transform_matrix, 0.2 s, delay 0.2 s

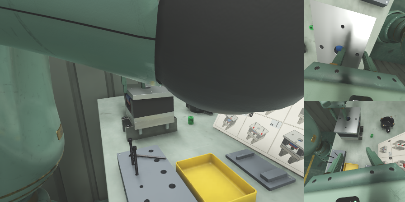R 511 -116 248, -23 67 -70, 95 32 0, 70. L 377 115 164, -2 0 -100, -100 -1 2, 50. Base. Camera 265 -479 287, 26 92 -27, 95 -29 -7
right matrix: -0.226 0.947 -0.227 0.511 0.667 0.320 0.673 -0.116 0.710 0.001 -0.705 0.248; gripper: 0.070
left matrix: 0.008 -1.000 -0.019 0.377 -1.000 -0.008 0.000 0.115 0.000 0.019 -1.000 0.164; gripper: 0.050
base: 0.000 0.000 0.000

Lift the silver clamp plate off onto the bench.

left matrix: 0.009 -1.000 0.000 0.380 -1.000 -0.009 0.001 0.115 -0.001 0.000 -1.000 0.172; gripper: 0.040
